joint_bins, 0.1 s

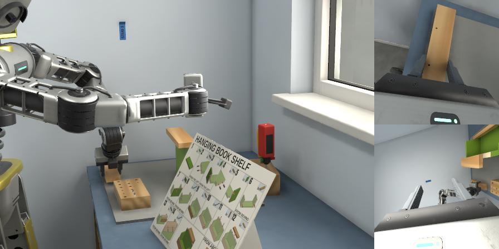R joints 76 24 -77 56 -16 60 0, 577 15 380, -2 100 -3, 0 -3 -100, 72. L joints 64 57 -113 110 50 -92 -8, 284 380 34, -14 59 -80, 97 23 1, 49. Torso joints 485. Base. Camera 550 -1457 613, 1 98 -22, 100 -1 -3

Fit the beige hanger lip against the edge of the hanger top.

128 127 128 127 128 128 128 167 140 132 125 139 135 121 128 91 128 128 128 128
